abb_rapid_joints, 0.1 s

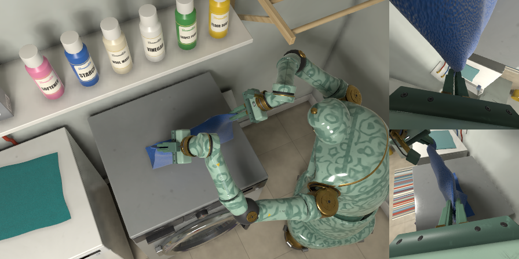R joints 150 0 -65 80 -143 115 4, 588 100 1104, 69 32 -65, 56 -80 21, 9. L joints 137 34 -57 67 93 -110 94, 780 308 1105, 80 6 -60, -37 84 -41, 5. Torso joints 46. Camera 458 750 2305, 18 -41 -90, -93 -36 -2
T_ROB_R: MoveAbsJ [149.7,0.3,-64.5,80.3,-142.7,114.9,3.8], vmax, fine, tool0;
T_ROB_R: g_MoveTo 8.8;
T_ROB_L: MoveAbsJ [136.7,33.8,-57.5,66.7,92.9,-110.3,93.9], vmax, fine, tool0;
T_ROB_L: g_MoveTo 5.1;
Set_torso [46.2];

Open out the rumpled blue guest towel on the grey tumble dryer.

T_ROB_R: MoveAbsJ [145.9,-2.2,-63.2,84.3,-142.1,115.7,10.8], vmax, fine, tool0;
T_ROB_R: g_MoveTo 5.3;
T_ROB_L: MoveAbsJ [133.9,40.8,-58.1,75.4,100.1,-116.7,99.5], vmax, fine, tool0;
T_ROB_L: g_MoveTo 4.4;
